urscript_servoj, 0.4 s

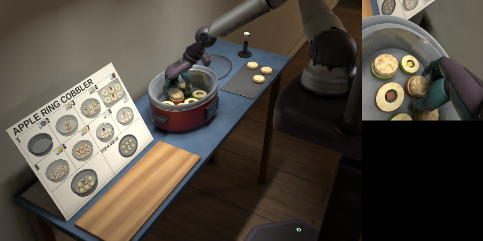R joints 51 77 56 92 -50 22 -36, 586 -9 75, 0 0 -100, 66 75 0, 39, tips 15 9 125, 15 83 125, 6 43 74, -10 40 66, -22 39 60. Torso joints 780. Base. Camera -172 1027 890, 47 -66 -59, -82 -57 -2
servoj([0.8841, 1.3362, 0.9772, 1.6096, -0.8712, 0.3885, -0.6325])
rq_move(151)
set_thumb([0.015, 0.009, 0.125])
set_index([0.015, 0.083, 0.125])
set_middle([0.006, 0.043, 0.074])
set_ring([-0.010, 0.040, 0.066])
set_little([-0.022, 0.039, 0.060])
set_torso([0.780])
set_base([0.000, 0.000, 0.0000])

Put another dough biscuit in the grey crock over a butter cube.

servoj([0.9183, 1.2057, 1.0199, 1.6733, -0.8212, 0.4162, -0.5683])
set_index([0.015, 0.084, 0.125])
set_little([-0.021, 0.039, 0.060])
